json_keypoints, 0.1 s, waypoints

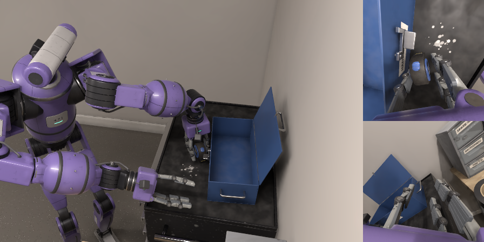R 687 215 1093, 58 77 -26, 34 -52 -78, 50. L 474 426 999, 3 11 -99, -31 -94 -11, 50. Camera 1258 -191 1955, -64 44 -63, 56 83 0
{"right": {"points": [617.7, 121.8, 1124.1, 675.1, 232.8, 1120.3, 699.2, 196.3, 1065.4]}, "left": {"points": [469.7, 413.7, 1118.7, 462.6, 393.2, 995.6, 484.4, 459.5, 1003.3]}}

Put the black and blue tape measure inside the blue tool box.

{"right": {"points": [618.5, 121.5, 1124.5, 675.4, 232.7, 1120.2, 699.1, 196.6, 1065.5]}, "left": {"points": [471.1, 417.6, 1119.3, 468.3, 410.1, 998.3, 479.2, 443.5, 1001.1]}}
